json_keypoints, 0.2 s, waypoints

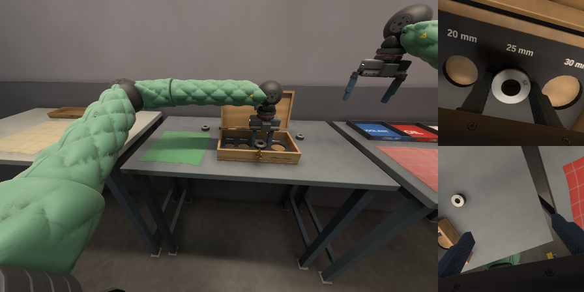R 818 -344 220, 0 0 -100, 0 -100 0, 110. L 701 -3 34, 0 0 -100, 20 -98 0, 51. Head 16 34. Camera 148 22 382, 79 23 -57, 28 -96 0
{"right": {"points": [818.4, -344.1, 340.1, 818.2, -279.1, 220.1, 818.2, -409.1, 220.0]}, "left": {"points": [700.9, -2.3, 153.6, 707.9, -37.8, 33.8, 693.6, 31.9, 33.4]}, "head": [0.280, 0.594]}

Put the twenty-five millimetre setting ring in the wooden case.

{"right": {"points": [818.2, -343.9, 340.1, 818.1, -279.0, 220.1, 818.1, -409.0, 220.2]}, "left": {"points": [700.8, -2.3, 153.1, 709.4, -46.0, 33.3, 691.7, 40.3, 33.0]}, "head": [0.278, 0.593]}
